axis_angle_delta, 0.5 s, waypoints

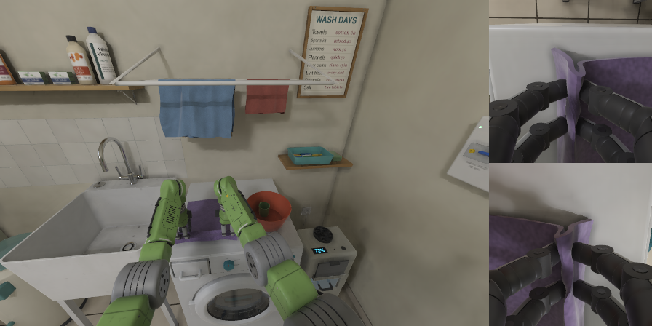R 684 5 43, 4 0 -100, -100 2 -4, 2, tips 19 -11 148, 18 7 147, -18 8 147, -18 -9 148. L 688 203 45, 4 0 -100, 100 -1 4, 1, tips 18 10 148, 18 -7 147, -18 -8 147, -18 9 148. Camera 128 -9 679, 89 -9 -46, -11 -99 0

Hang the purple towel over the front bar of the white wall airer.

right position: 0.0 0.0 5.4; rotation: 0.06 -0.98 0.17 0.1; gripper: 0.0; thumb: 0.0 3.0 -1.8; index: 0.0 -3.9 -2.7; middle: 0.0 -3.9 -2.8; ring: 0.0 4.0 -2.8
left position: 0.0 0.1 5.3; rotation: 0.33 -0.94 -0.05 0.1; gripper: 0.0; thumb: 0.0 -2.9 -1.8; index: 0.0 4.0 -2.8; middle: 0.0 4.0 -2.8; ring: 0.0 -4.1 -2.9
